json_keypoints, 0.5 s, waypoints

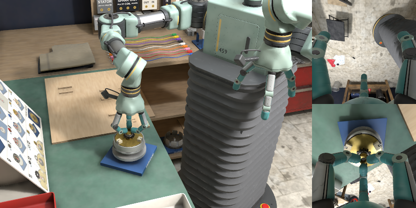R 533 -99 895, 2 -5 -100, -98 18 -3, 14, tips 0 -16 132, 12 7 132, -13 6 131. L 401 274 1133, 0 0 -100, 0 -100 0, 142, tips 0 82 147, 71 -41 147, -71 -41 147. Base. Camera 1159 588 1601, -62 -57 -54, -68 73 2
{"right": {"points": [530.4, -93.1, 1015.1, 549.1, -101.9, 895.7, 516.0, -96.0, 894.8], "thumb": [0.0, -16.1, 132.1], "index": [12.1, 7.4, 131.5], "middle": [-12.8, 5.9, 130.9]}, "left": {"points": [401.7, 274.0, 1252.5, 401.5, 192.8, 1132.6, 401.4, 354.9, 1132.4], "thumb": [0.0, 82.0, 146.6], "index": [71.1, -41.1, 146.5], "middle": [-71.1, -41.1, 146.5]}, "base": [0.0, 0.0, 0.000]}

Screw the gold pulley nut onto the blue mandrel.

{"right": {"points": [538.2, -97.5, 1013.7, 534.3, -111.9, 894.2, 530.7, -91.7, 893.7], "thumb": [0.0, -9.3, 128.0], "index": [3.9, 3.6, 125.5], "middle": [-2.4, -0.4, 122.8]}, "left": {"points": [401.1, 273.2, 1252.9, 401.0, 192.2, 1132.8, 400.9, 354.3, 1132.9]}}
